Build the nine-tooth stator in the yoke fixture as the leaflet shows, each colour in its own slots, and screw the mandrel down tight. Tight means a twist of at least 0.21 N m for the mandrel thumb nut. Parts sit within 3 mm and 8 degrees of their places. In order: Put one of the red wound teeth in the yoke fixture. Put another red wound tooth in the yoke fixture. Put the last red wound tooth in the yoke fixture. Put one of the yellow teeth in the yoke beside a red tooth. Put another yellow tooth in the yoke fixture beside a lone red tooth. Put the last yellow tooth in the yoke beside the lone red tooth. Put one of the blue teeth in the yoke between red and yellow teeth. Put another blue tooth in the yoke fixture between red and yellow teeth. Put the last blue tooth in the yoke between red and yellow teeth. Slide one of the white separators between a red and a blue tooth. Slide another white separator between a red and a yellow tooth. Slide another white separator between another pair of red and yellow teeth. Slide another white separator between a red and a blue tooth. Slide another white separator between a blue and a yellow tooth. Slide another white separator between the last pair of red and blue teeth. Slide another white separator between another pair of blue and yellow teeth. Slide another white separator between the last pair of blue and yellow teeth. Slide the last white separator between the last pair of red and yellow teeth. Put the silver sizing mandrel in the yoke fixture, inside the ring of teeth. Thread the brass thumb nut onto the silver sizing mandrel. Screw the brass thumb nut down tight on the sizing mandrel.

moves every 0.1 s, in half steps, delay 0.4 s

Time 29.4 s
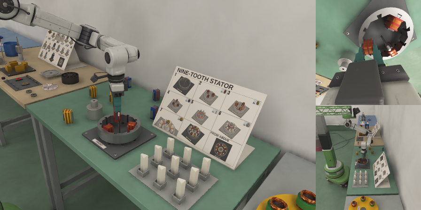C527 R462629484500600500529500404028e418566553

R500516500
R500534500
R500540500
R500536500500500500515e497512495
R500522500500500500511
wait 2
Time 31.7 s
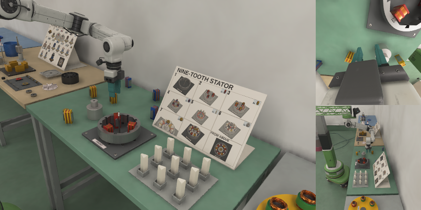C527 R454625520500600500450500414039e394553580

R492528540500526500500
R497522514500512500500
hold
hold
hold
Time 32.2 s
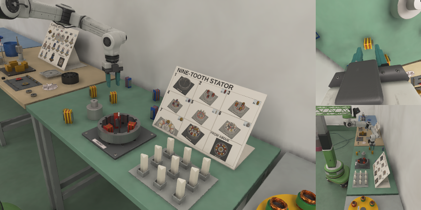C527 R448629546500600500411500454039e379549587

R498522501500496500500
R499542503500494500500
R498548501
R497538499500498500461
R499522498
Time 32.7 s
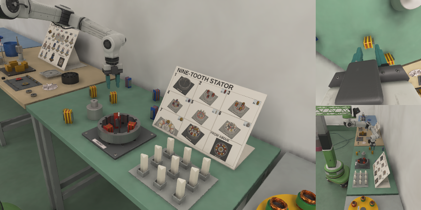C527 R448632548500600500410500456039e379550587

hold
R501500502
R501498502
hold
hold
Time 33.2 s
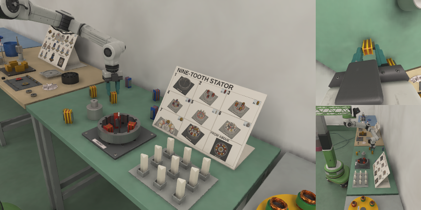C527 R448640548500600500411500454034e379555585

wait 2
R500470500e502478506
R501438497e500460512
R501412487500506500500e501450513
R501402471500512500500e513446509
R504412439500526500500e534452498
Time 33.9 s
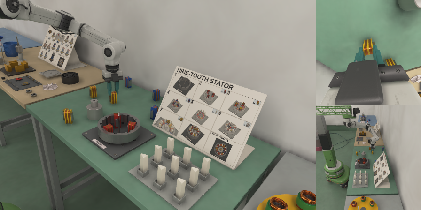C527 R448639548500600500411500454028e379554586

R510434406500540500500e559462484
R511462382500550500500
R512482369500556500500
R511494363500560500500
R512498362500560500500
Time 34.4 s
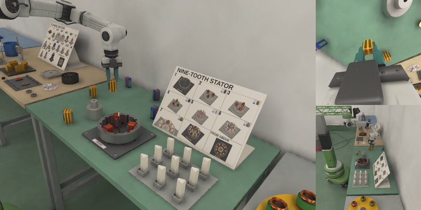C527 R449617536500600500404500471028e386541586

R512498362498558501500e599502424
R511500363498558501500e597498413
R510508373500554500500
R509518390499546498500
R505532433499530498500
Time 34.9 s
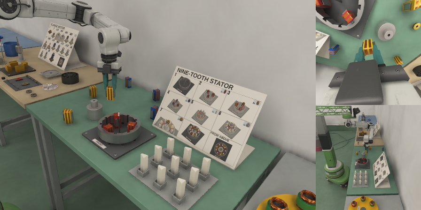C527 R452615500500600500403500524028e411542570

R503540475
R501528497
R500508500500500500500
R498498501
hold
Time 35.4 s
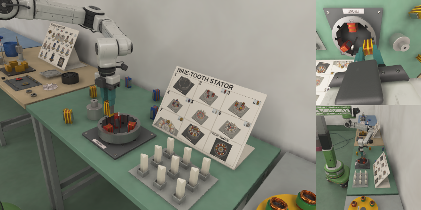C527 R454622478500600500416500555028e426546553

hold
R500498500
hold
R499500498
R499504498
R497510499
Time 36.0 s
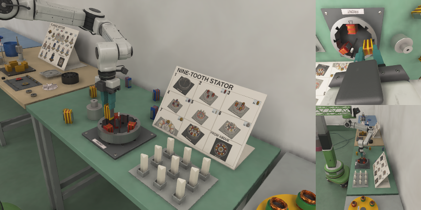C527 R454623478500600500417500555028e426547553

R498514501
R500514500
R500512500
R500512500
R500512500
R500508500
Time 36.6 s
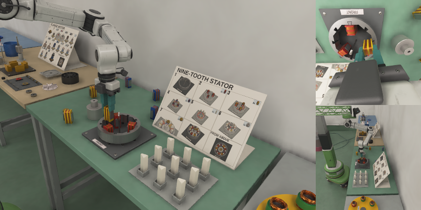C527 R454626478500600500417500555028e425549553

hold
hold
hold
R500516500e501504497
R500532500e500512496
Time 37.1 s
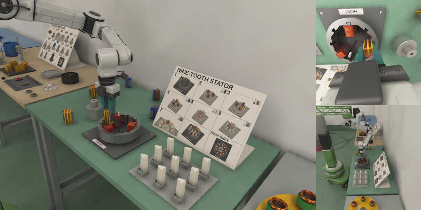C527 R454629478500600500416500555028e425551553

R500540500e498518494
R500536500500500500515
R500522500500500500511
R500506500
hold
hold
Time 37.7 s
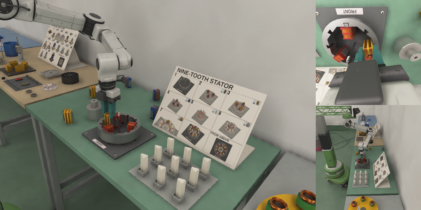C527 R454636478500600500416500555028e425554551

hold
R499494498
R499472498
R500444500
R497420502500498500500
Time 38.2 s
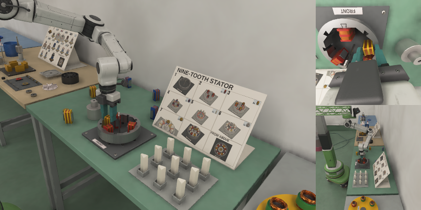C527 R454638478500600500416500555039e425555551

R483414506500494500500e499450522
R445436518500482500500e483462537
R405466529500468500500e464486551
R380490538501460502500e450506560
R374498539501458502500e445516556
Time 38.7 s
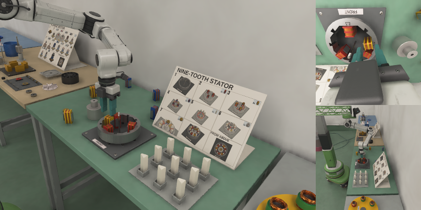C527 R453625478500600500416500554039e425547554

R372500541501456502500e439520557
R375506541500458500500e434528549
R392526535500462500500e436538541
R413548527499470503500e443542529
R447556514499482503500
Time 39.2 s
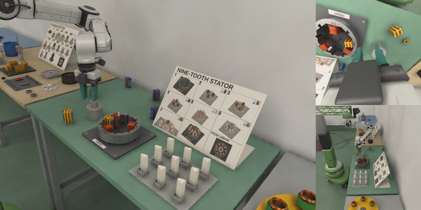C527 R427618486500600500403500526039e412548568

R477550505
R494532502
hold
hold
hold
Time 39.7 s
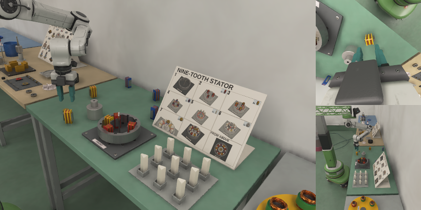C527 R405628493500600499400500500039e399557575

R502520499500498500500
R502542496500496500500
R501548497
R499538498500500500461
R500522500
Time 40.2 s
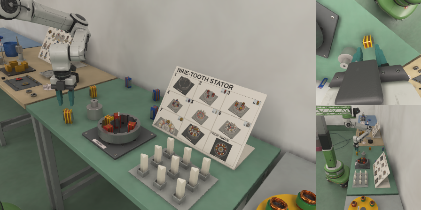C527 R404632493500600500400500499039e399559575

hold
hold
hold
hold
hold
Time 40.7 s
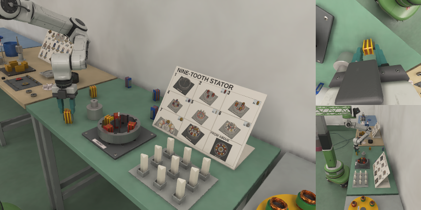C527 R405640493500600500400500498036e398563574

hold
R500470500
R502438499502498499500
R512412493502492499500
R525402484500482500500
R552414467500464500500e547484473
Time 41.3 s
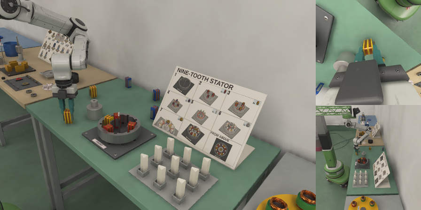C527 R405638493500600500400500498028e398562574

R577436449500444500500e560502453
R600464434500428500500e567520434
R612484430500420500500e564528425
R617496426499418498500e560528419
R618498428499416498500e555522418
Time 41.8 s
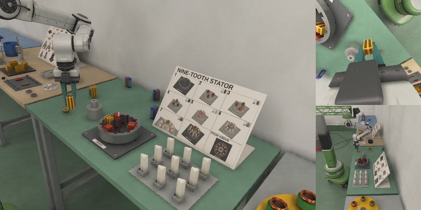C527 R418616485500600500406500466028e408557569

R618500428499416498500e553516412
R618502428501416497500e551508409
R610510431501422497500e544506413
R596518442499434498500e534506422
R559534465499458498500
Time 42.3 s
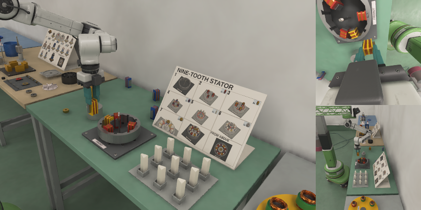C527 R445615468499600500448500414028e424563547

R525542487501482497500
R506532498
hold
hold
hold
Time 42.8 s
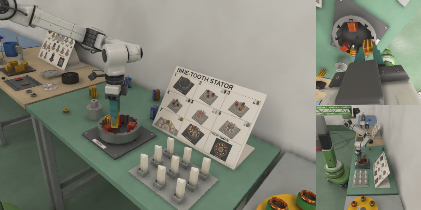C527 R465622456499600500494500400028e430566531

hold
hold
R498498501
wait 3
R502500499
R502504499
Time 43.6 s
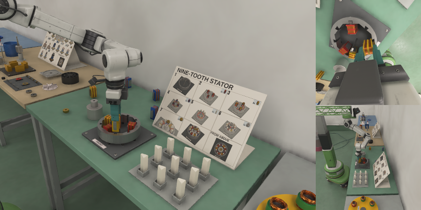C527 R465623456500600500494500400028e430567531

R502508499
R500514500
R500514500
R500512500
R500512500
R499514498
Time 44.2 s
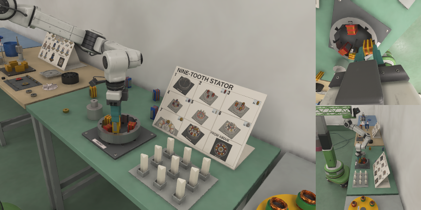C527 R465625456500600500494500400028e430568531

hold
R500502500
hold
hold
hold
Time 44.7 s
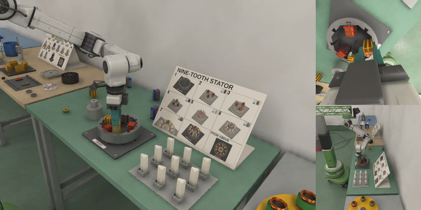C527 R465629456500600500494500400028e429570530

R500514500
R500532500
R500540500e493514497
R500536500500500500514e495510496
R500522500500500500511
hold
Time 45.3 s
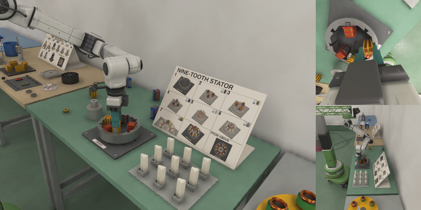C527 R465633456500600500494500400028e428572530

hold
hold
hold
R500494500
R500472500
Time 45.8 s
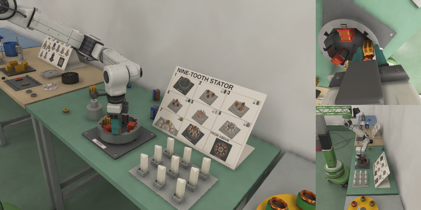C527 R465638456500600500494500400042e427573529

R500446500
R498424501500498500500
R495414510500492500500e512464519
R478434547500472500500e490480551
R462464586500450500500e460506582
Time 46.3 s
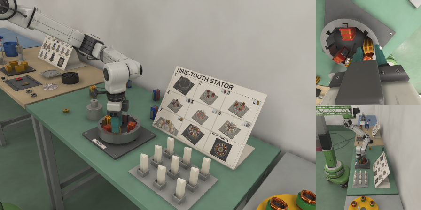C527 R465632456500600500494500400039e428571530

R452488611500436500500e433528596
R449496617500430500500e425516602
R445500620499428503500e420502602
R445502620499428503500e416488603
R445502620501430502500e407488596
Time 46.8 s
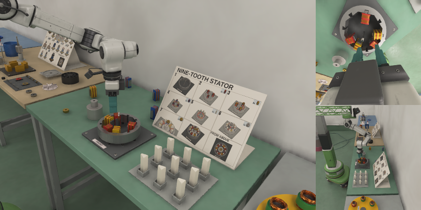C527 R459618472501600500525500403039e422569545

R445500620501430502500e396500582
R445500620501428502500e384510571
R445502620500428500500e382486572
R445500620500430500500e380478564
R445500620501430502500e375490546
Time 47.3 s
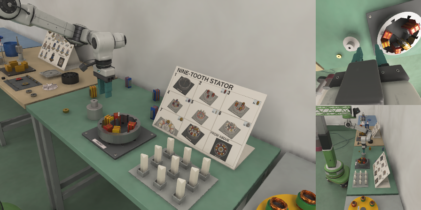C527 R445618503500600500579500438039e398568571

R447500618499430503500e372504529
R447500618500430500500e374504518
R447500618500430500500e380502509
R449506615501432502500e393502499
R456526599501442502500e413512489
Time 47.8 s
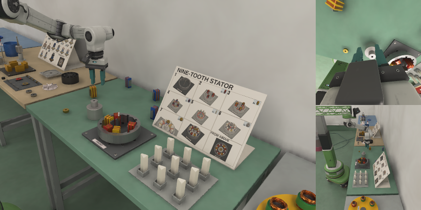C527 R430618534500600500600500499039e365567584

R465548576501454502500e432524482
R480554543500472500500e461524482
R492548517
R498530504
hold
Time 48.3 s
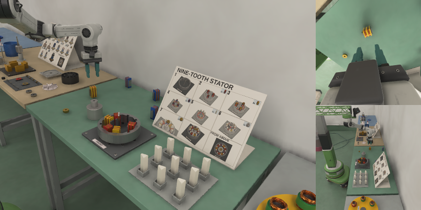C527 R418624561500600500585500552039e338570583

R500500500
hold
hold
hold
R499522503500496500500
R499542503500492500500
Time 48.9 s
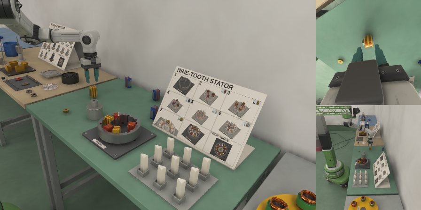C527 R417631564500600500583500556039e336573581

R498546501
R499538498502498499461
R500522500
R501508502500500500500
hold
hold
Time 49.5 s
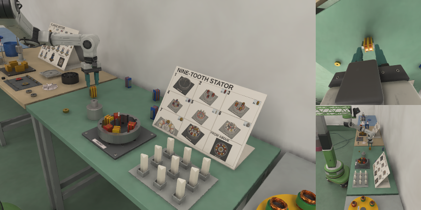C527 R416638564500600500581500559039e335577578

hold
hold
hold
R500472500e502484511
R501442497500502500500e505472518
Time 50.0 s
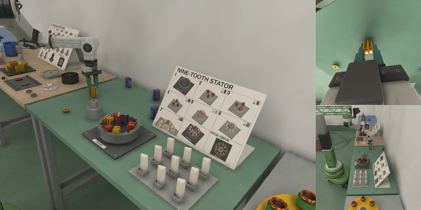C527 R417640564500600500581500559028e335578578

R506416491500508500500e513462525
R513406480500520500500e527458528
R530412457500546500500e554454530
R546430433500570500500e584454528
R559458418500588500500e603462520
R562480411500596500500e611472508
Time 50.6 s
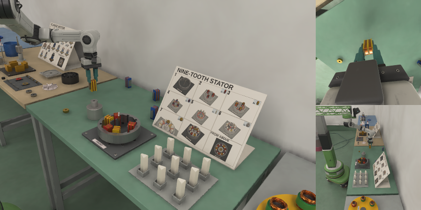C527 R418625562500600500585500553028e338570583

R565492407500600500500e617476497
R565496405500602500500e620478488
R565498405500602500500e619478479
R565498405500602500500e617480469
R566498406500602500500e615476461
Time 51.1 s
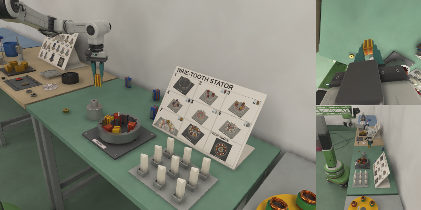C527 R433615542500600500597500478028e364561587

R566500406497602499500e611476451
R563498406499602498500e605476446
R563498406499602498500e602478436
R566498406500602500500e598478426
R566498406500602500500e590478422
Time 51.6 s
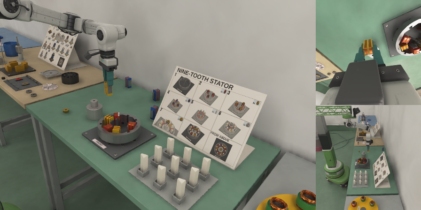C527 R450615517499600500539500408028e396555578

R565498405499602498500e583480417
R563498408499600498500e573484416
R560506415499592498500e561492417
R551518428499580498500e546500426
R530534457500550500500e526510451
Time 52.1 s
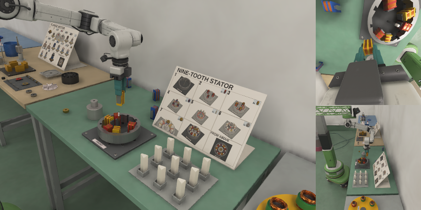C527 R468615491499600500449500414028e421549559

R512540485
R500528500
R499508503499500498500
hold
hold
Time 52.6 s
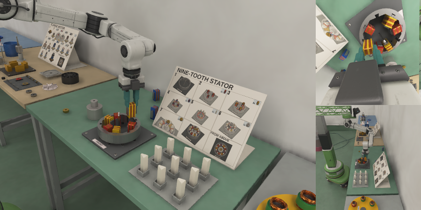C527 R478622476499600500411499455028e431550543

hold
R501500497
R501504497
R501510497
R500514500
R500514500
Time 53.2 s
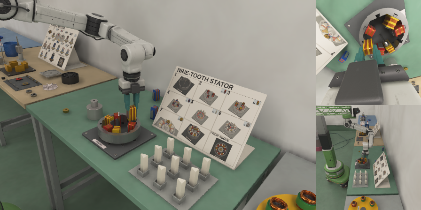C527 R479623476500600500411500455028e431551543

R500512500
R500512500
R500514500
hold
hold
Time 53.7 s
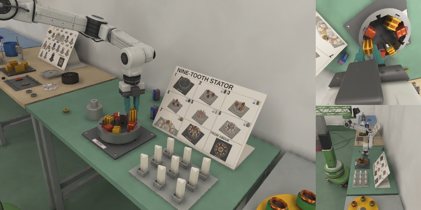C527 R479627476500600500411500455028e431554542

hold
R500516500
R500532500
R500540500
R500536500500500500514e499512491
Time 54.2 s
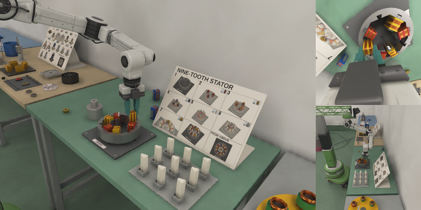C527 R479629476500600500411500455028e430555542

R499522498500500500511
R500506500
hold
hold
hold
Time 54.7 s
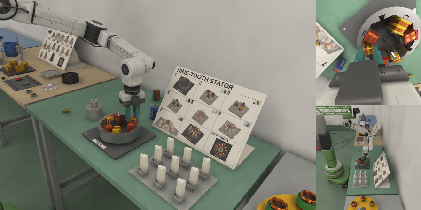C527 R479637476500600500411499455028e430559540

R500494500
R500470500
R500440500
R504418507500498500500
R514412519499492498500e503452524
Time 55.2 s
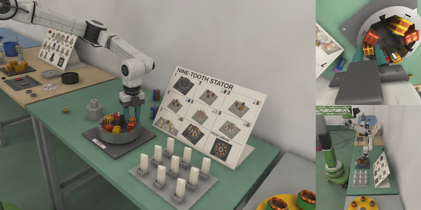C527 R479637476500600500411500455039e430559540

R539438554497476495500e492464536
R563470588494460494500e481486541
R577492610493452493500e477502538
R579502611493452493500e477508531
R572522599491456494500e483518518
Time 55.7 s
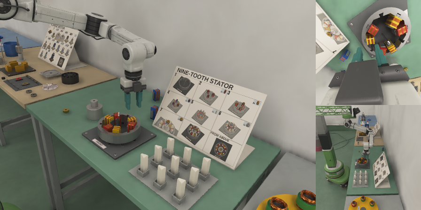C527 R483619481502600499415501448039e430549546

R558542581491464494500e490524506
R534554550495478496500
R514554522
R505536504
R500514500502500499500
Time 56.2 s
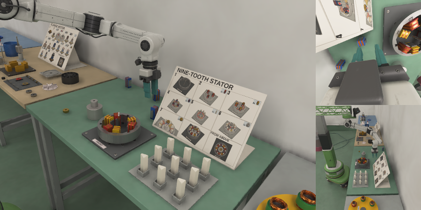C527 R501623508509599493442500419039e425552552

R499500498
hold
hold
hold
hold
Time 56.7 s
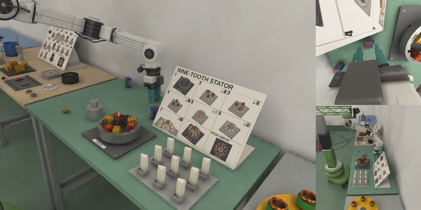C527 R503630511510599493445500416039e425556550

R501498497
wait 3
R500522500
R500544500
R497548499500502500500
R500536500499502498461
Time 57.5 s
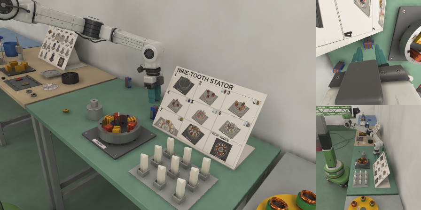C527 R503630510510599494445500417039e425556550

R501522502
hold
hold
hold
hold
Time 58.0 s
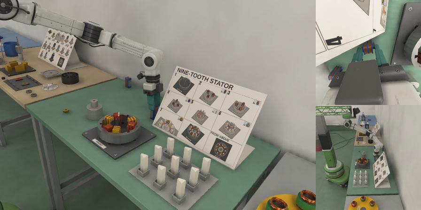C527 R503640511510599493444500417039e424562548

hold
hold
R500472500
R500442500e503464517
R500414500
R497402499
